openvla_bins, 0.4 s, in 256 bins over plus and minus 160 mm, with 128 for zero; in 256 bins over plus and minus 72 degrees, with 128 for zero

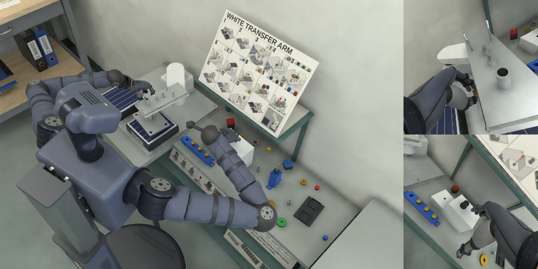R 81 51 1431, 2 63 78, 56 -65 51, 96, tips 15 -12 123, 21 106 124, 4 106 125, -13 107 122, -28 104 102. L -252 -156 1706, 16 70 70, -73 56 -39, 15, tips 15 -31 125, 24 -61 125, 6 -63 125, -10 -43 56, -22 -42 51. Base. Camera 2101, -2 -62 -78

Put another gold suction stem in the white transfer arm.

128 128 128 128 128 128 255 128 128 128 128 128 128 128 128 128 128 128 128 128 128 128 122 100 69 127 131 131 72 128 134 128 128 122 129 128 123 129 128 128 132 127 129 132 128 128 128
